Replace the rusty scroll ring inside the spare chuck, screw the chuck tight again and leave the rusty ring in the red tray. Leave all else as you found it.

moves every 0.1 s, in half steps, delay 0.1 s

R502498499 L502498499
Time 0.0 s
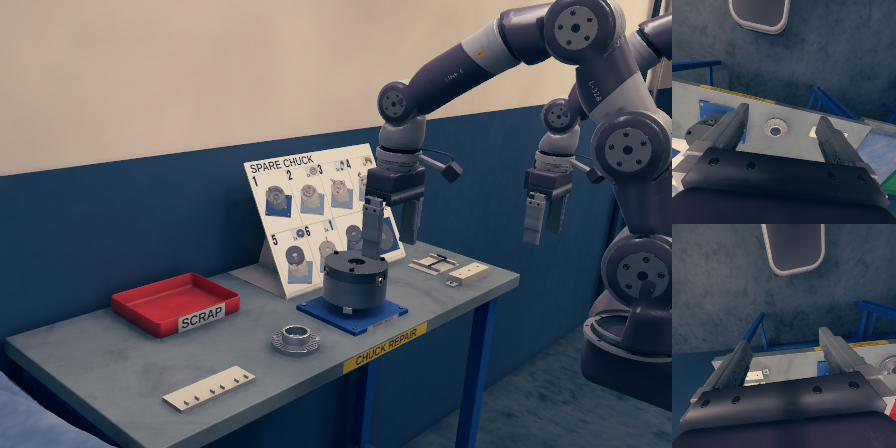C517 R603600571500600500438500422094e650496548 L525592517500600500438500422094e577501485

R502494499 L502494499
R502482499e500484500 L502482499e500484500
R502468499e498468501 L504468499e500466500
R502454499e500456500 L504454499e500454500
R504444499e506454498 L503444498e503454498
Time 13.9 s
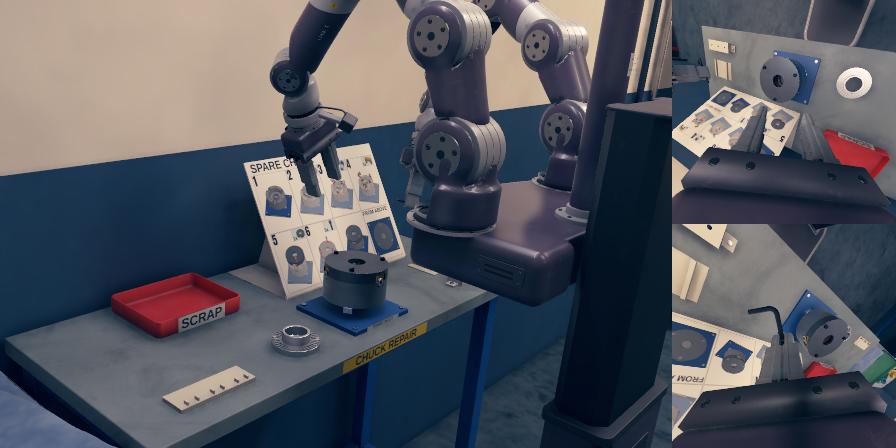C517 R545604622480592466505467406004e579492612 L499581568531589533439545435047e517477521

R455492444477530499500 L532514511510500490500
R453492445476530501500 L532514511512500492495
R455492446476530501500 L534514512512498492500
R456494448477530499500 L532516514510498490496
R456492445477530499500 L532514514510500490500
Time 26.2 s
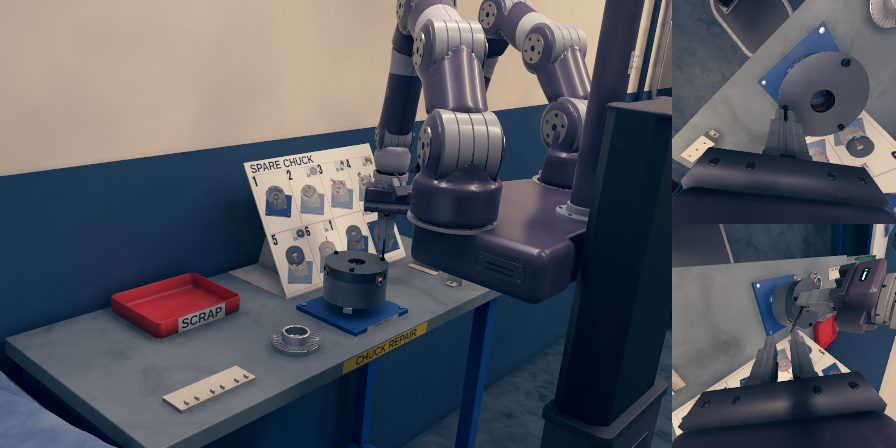C517 R545605618452571448452429448021e584500623 L531619592500600500400500503004e536499560

hold
L500498497500492500500
L499498496500484500500
L499498496500480500500
L500498497500480500500
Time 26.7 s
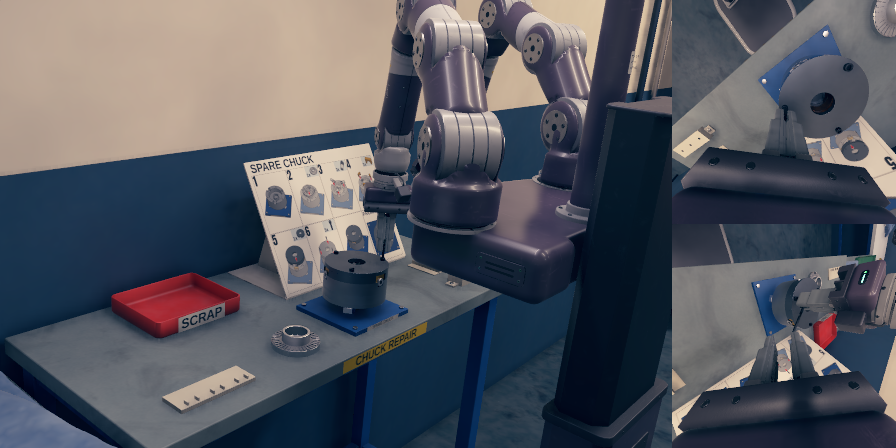C517 R545605618452571448452429448021e584500623 L531619592500600500400500496004e536499560

L499498499499480501500
L499498499500482500500
hold
hold
L500498497500498500500
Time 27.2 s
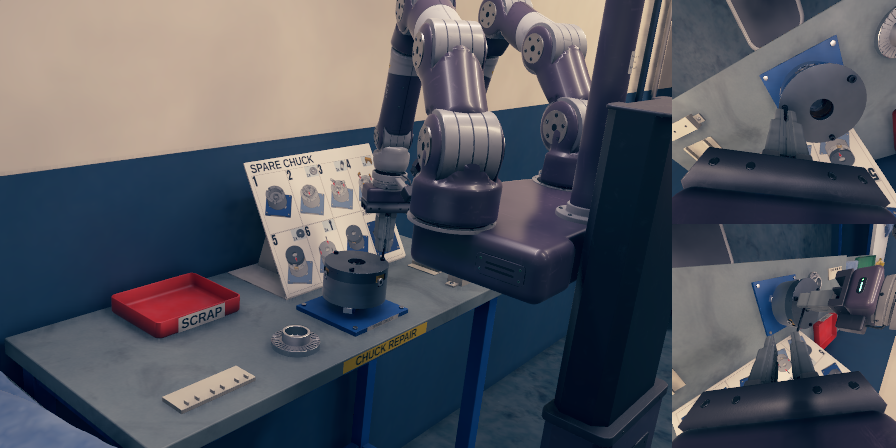C517 R545605618452571448452429448021e584500623 L530619592500600500402500480004e535499560

hold
L500498497500500500500
hold
hold
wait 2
L499498496500488500500
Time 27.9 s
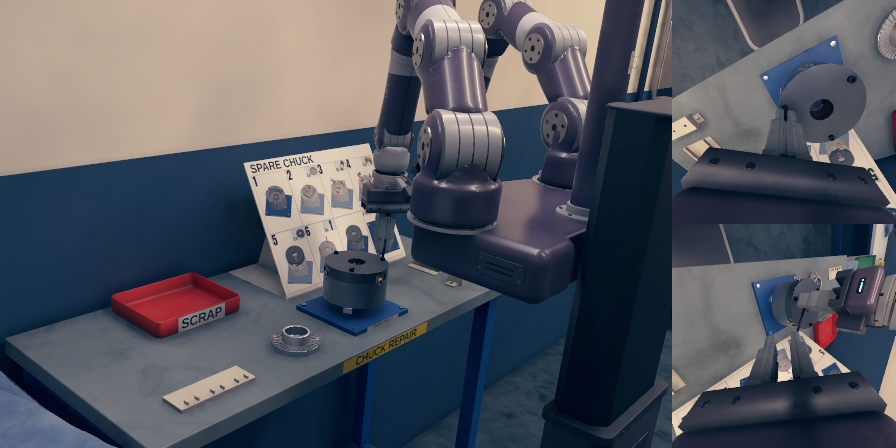C517 R545605618452571448452429448021e584500623 L530619592500600500402500480004e535499560

L497498497500476500500
L497498497500472500500
L499498496501474501500
L499498496501482501500
L500498497
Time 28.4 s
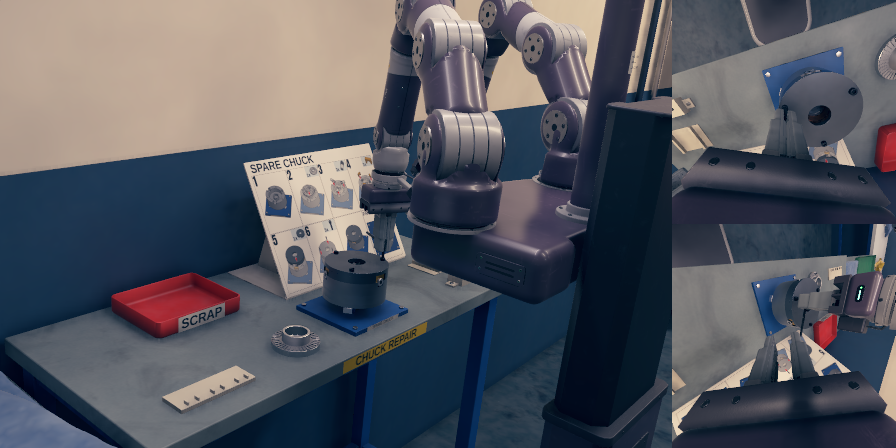C517 R545605618452571448452429448021e584500623 L530618592500600500408500461004e535499560

hold
hold
L500498497500490500500
L499498496500478500500
L499498496500472500500
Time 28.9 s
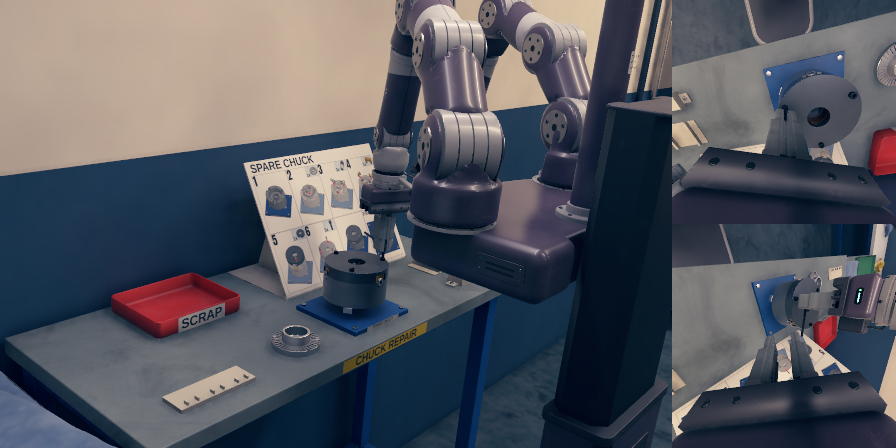C517 R545605618452571448452429448021e584500623 L530618592500600500411500455004e535499560

L499498496500472500500
L499498496500482500500
hold
hold
L499498496500488500500
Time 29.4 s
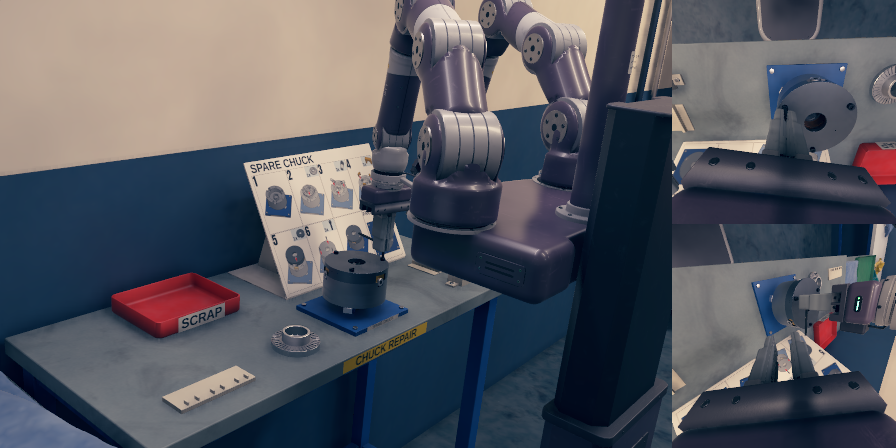C517 R545605618452571448452429448021e584500623 L530618592500600500419500442004e535499560

L499498496500476500500
L499498496500472500500
L497498494501472501500
L497500494501472501500
L497500494500474500500
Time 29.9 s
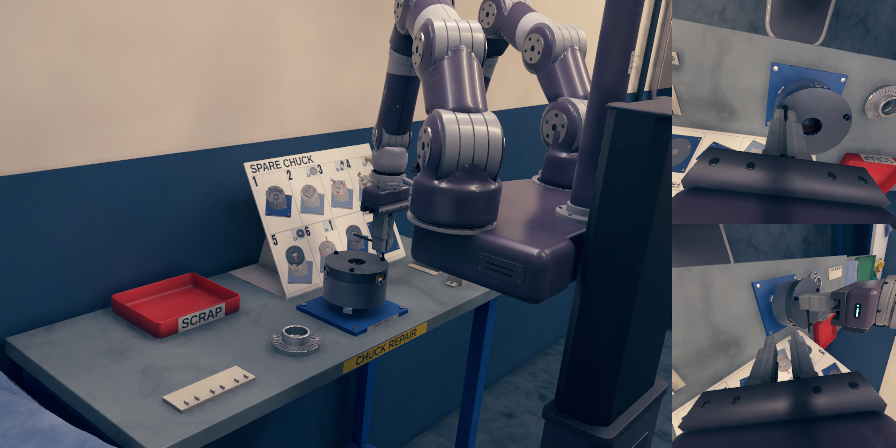C517 R545605618452571448452429448021e584500623 L529618592500600500433500426004e535499560

L497500494499482499500
L499500496
hold
hold
L499500496501490501500
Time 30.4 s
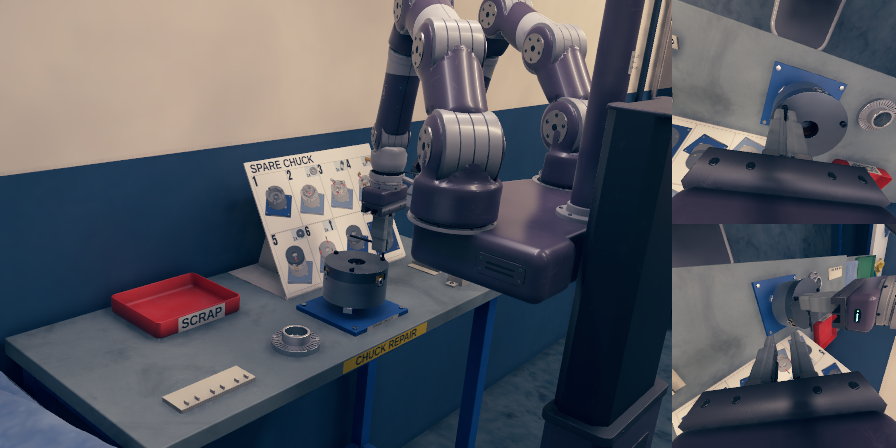C517 R545605618452571448452429448021e584500623 L529618591501600500441500419004e534499560

L497500494500478500500
L497498494500472500500
L499498496499470501500
L499498496500472503500
L499500496500472500500
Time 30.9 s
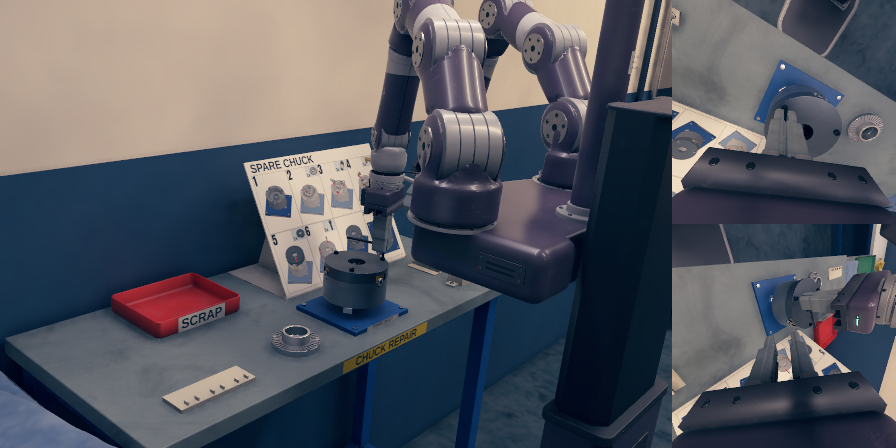C517 R545605618452571448452429448021e584500623 L529618591500600500459500409004e534499560

L500500494500472500500
L500498494500472500500
L500498494500482500500
hold
hold
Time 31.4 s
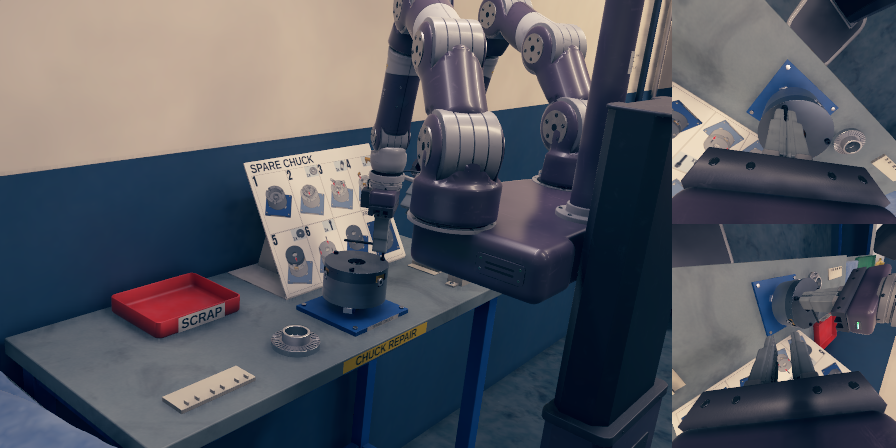C517 R545605618452571448452429448021e584500623 L529619591500600500479500402004e534499560

hold
hold
hold
L500498494500486500500
L500498494500472500500
L500500494500464500500
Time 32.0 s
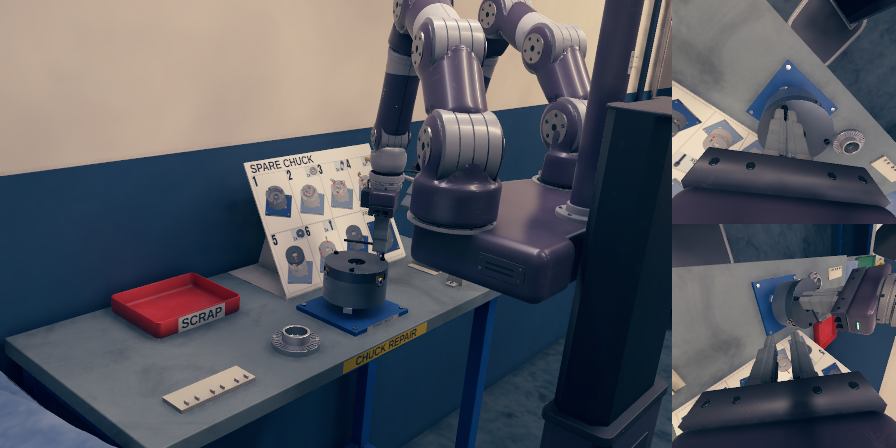C517 R545605618452571448452429448021e584500623 L529619591500600500482500402004e534499560

L502500493500464500500
L502500493500464500500
L500500494499464501500
L500500494499464499500
L502498493500464500500
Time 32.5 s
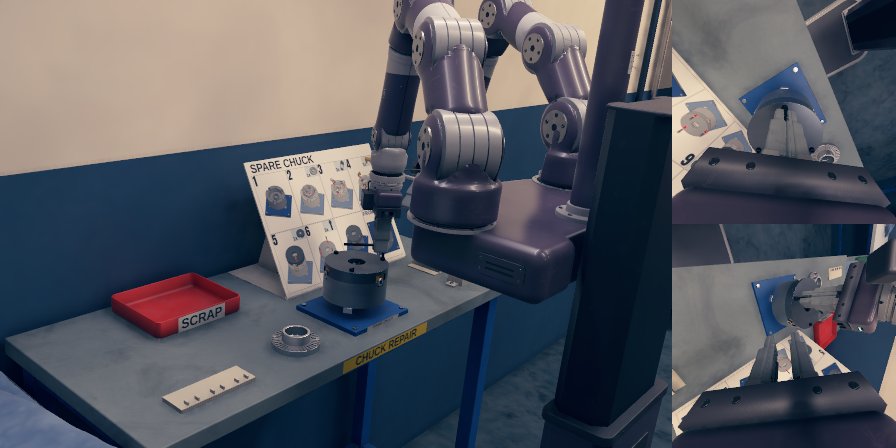C517 R545605618452571448452429448021e584500623 L529618590500600500515500401004e535498559

L502500493500464500500
L502500493500464500500
L500500494500464500500
L500498494500464500500
L500498494499466499500
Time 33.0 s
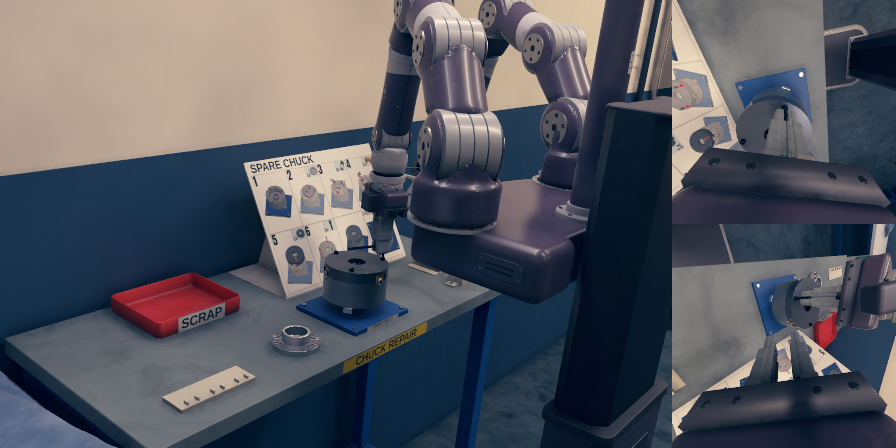C517 R545605618452571448452429448021e584500623 L529618589500600501546501411004e535498559

L500498494500464500500
L503498494499464501500
L503498494499464501500
L503498494500466500500
L503500494501466499500
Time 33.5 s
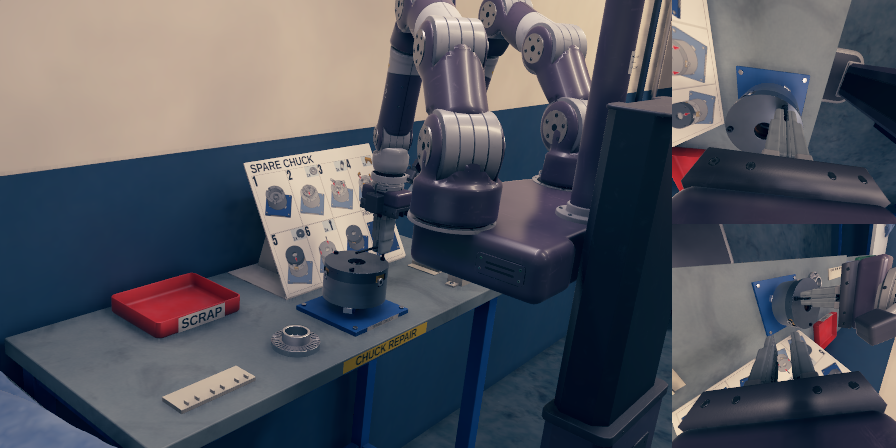C517 R545605618452571448452429448021e584500623 L529618589500600500572500431004e535498559

L503500494500464500500
R500498497 L503500494500464500500
L503498494500464500500
L503498494499464499500
L503498494499464499500
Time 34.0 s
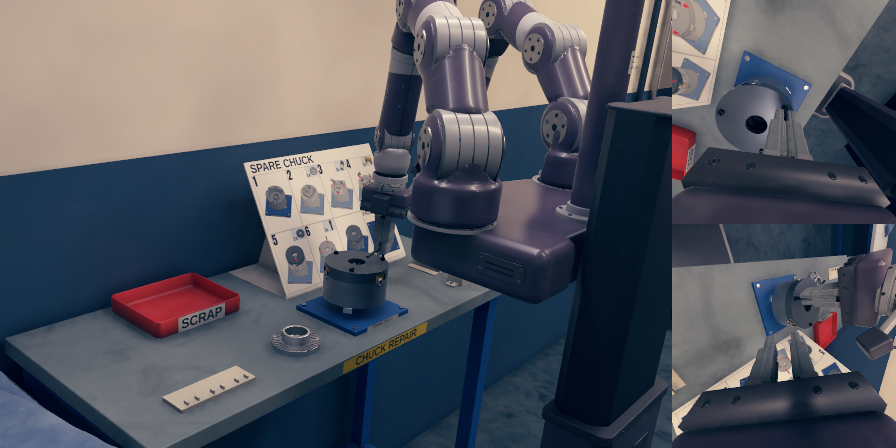C517 R545605618452571448452429448021e584500623 L530618589499600501590501457004e535498559

L503498494500468500500
L502494496500480500500
L502490496
L502484496
L502482496500500500500
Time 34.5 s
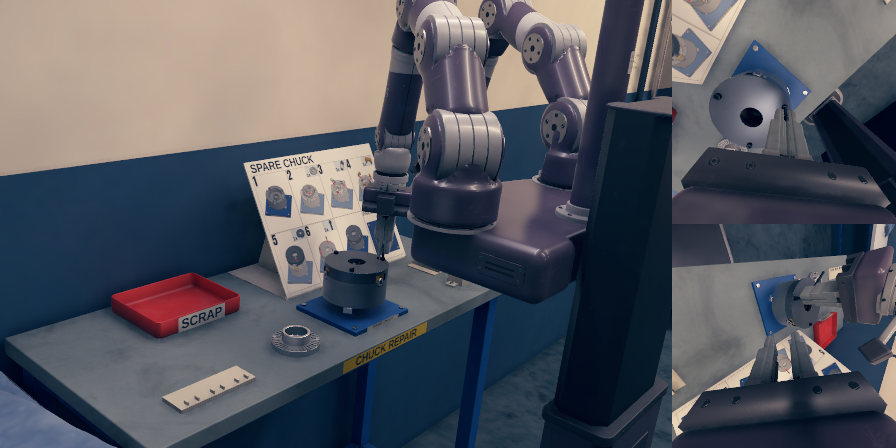C517 R545605618452571448452429448021e584500623 L530617588500600500598500478004e536497558

L500486497
hold
hold
hold
L494498500500520500500
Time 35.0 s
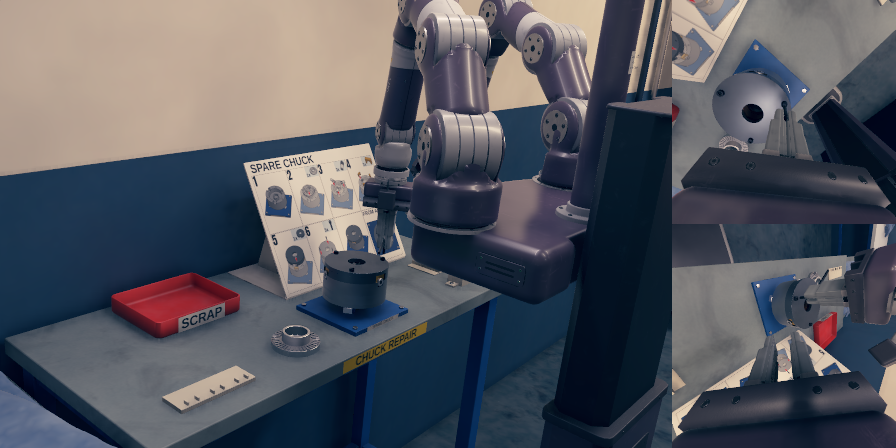C517 R545605618452571448452429448021e584500623 L530615588500600500598500479004e536496557

L487496501500540500500
L482494501500552500500
L482494501500556500500
L482494504500560500500
L480492505500562500500
